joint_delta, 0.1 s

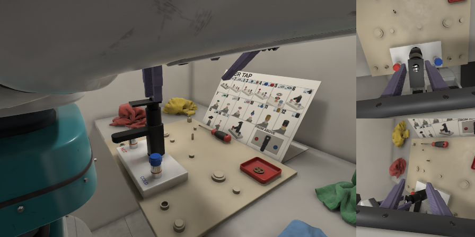R joints 96 41 -78 93 -57 69 -128, 482 -26 330, 0 71 -71, 0 -71 -71, 56. L joints 102 33 -81 120 107 -98 89, 337 99 247, 0 0 -100, 0 -100 0, 50. Torso joints 353. Base. Camera 117 -397 382, 49 79 -36, 85 -53 -2

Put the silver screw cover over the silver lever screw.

L504499504499506497502520 B500500500
